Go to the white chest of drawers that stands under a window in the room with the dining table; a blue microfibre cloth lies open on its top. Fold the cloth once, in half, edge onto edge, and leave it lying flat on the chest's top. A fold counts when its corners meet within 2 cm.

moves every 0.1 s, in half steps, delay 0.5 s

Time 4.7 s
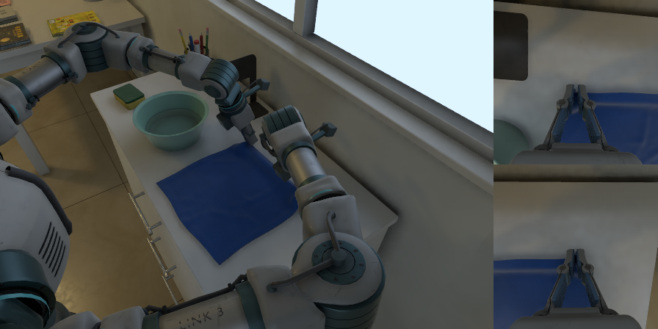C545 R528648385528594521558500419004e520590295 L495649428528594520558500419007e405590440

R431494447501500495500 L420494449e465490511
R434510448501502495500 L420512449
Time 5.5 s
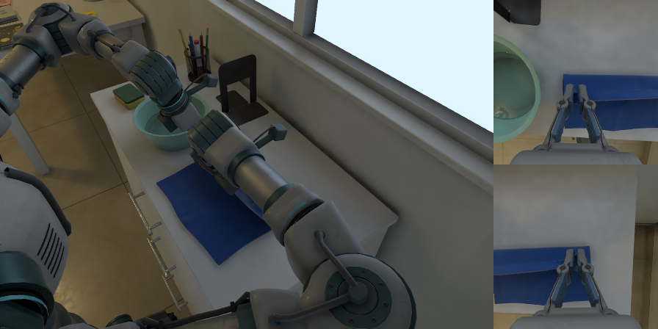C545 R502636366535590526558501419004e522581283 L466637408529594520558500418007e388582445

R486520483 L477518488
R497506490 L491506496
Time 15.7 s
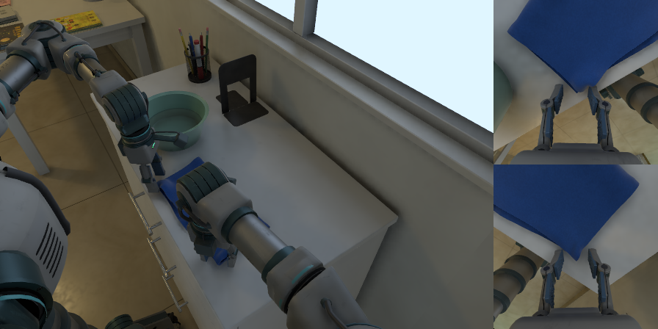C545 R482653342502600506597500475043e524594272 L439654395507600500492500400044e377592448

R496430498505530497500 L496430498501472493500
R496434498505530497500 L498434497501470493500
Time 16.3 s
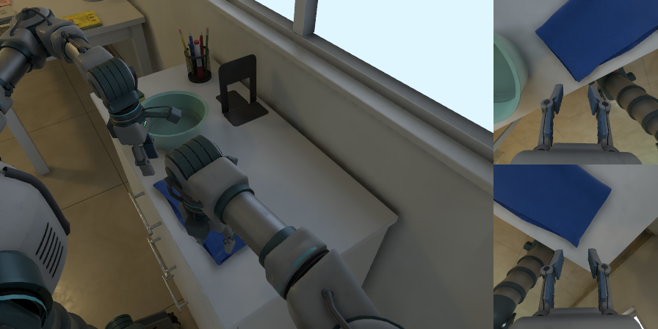C545 R482636341505599509593499463043e523584270 L439637395511599502505501400044e375584448

L499484498
hold
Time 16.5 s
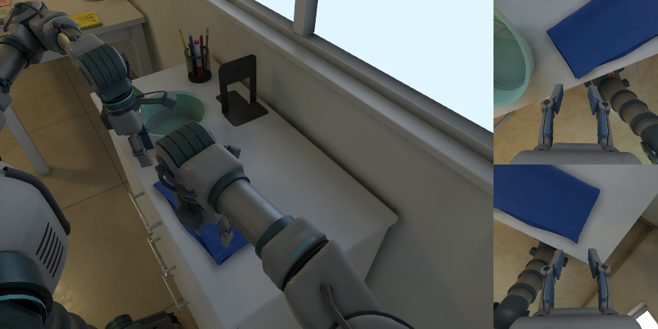C545 R481629341507599511588499452043e523580270 L439630395513599503516501401044e374581447

hold
R499498498
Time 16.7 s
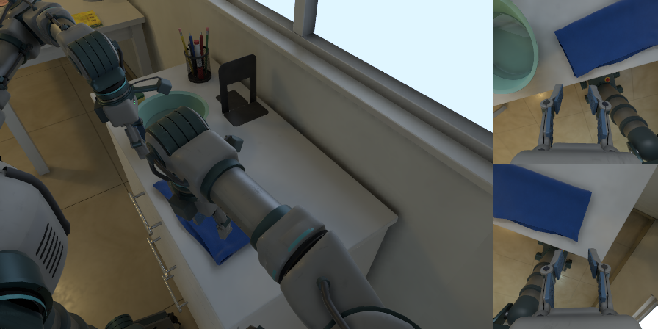C545 R481622341509599513582499443043e522576270 L438624394516599505527501404044e373576446

L498498497
hold
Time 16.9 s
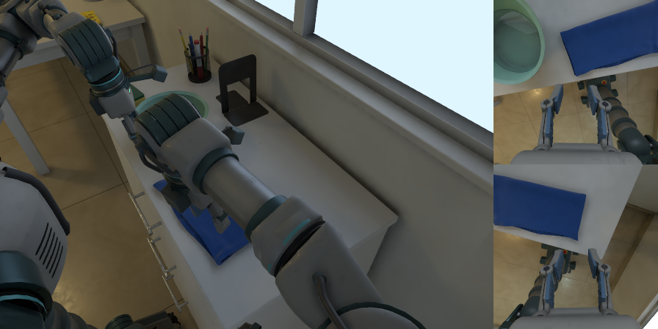C545 R481618341511598514577500437043e521573270 L438619394516598506535500406044e373574446

hold
hold
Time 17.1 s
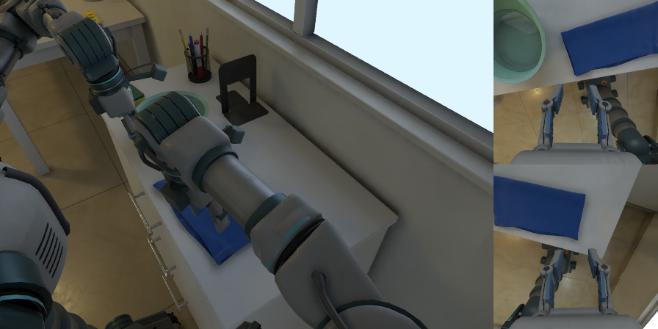C545 R481618341511598513577500436043e521573270 L438619394516598507535501406044e373573446

hold
hold
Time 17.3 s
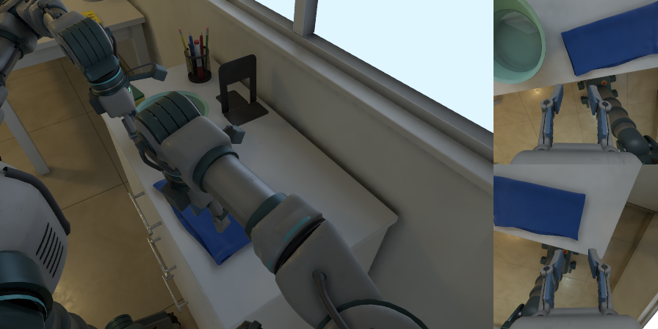C545 R481618341511598513577500436043e521573270 L438619394516598507535501406044e373573446

hold
hold
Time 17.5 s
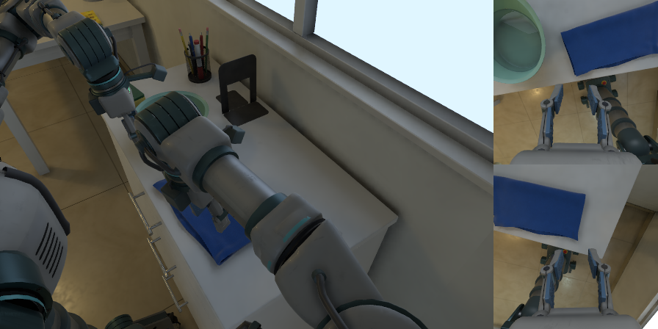C545 R481618341511598513577500436043e521573270 L438619394516598507535501406044e373573446

hold
hold
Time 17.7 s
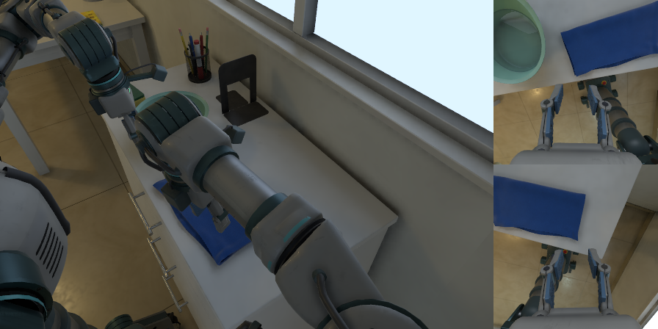C545 R481618341511598513577500436043e521573270 L438619394516598507535501406044e373573446

hold
hold
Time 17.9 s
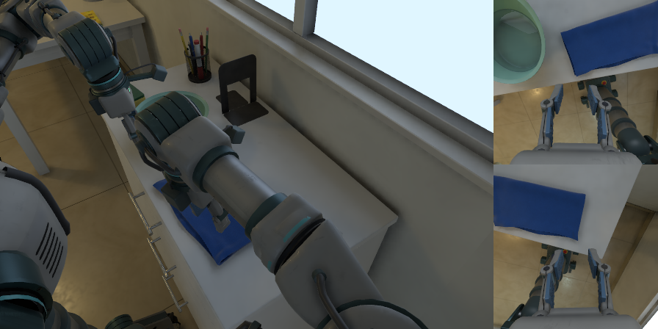C545 R481618341511598513577500436043e521573270 L438619394516598507535501406044e373573446

hold
hold
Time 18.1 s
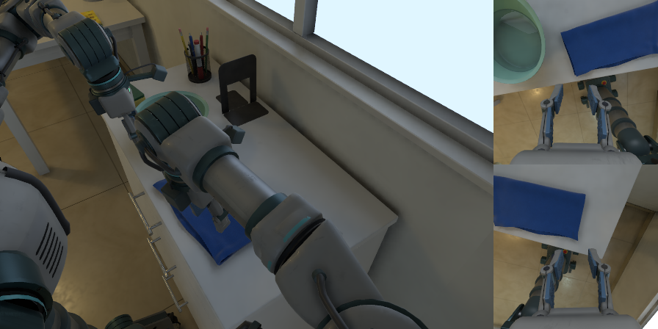C545 R481618341511598513577500436043e521573270 L438619394516598507535501406044e373573446

done
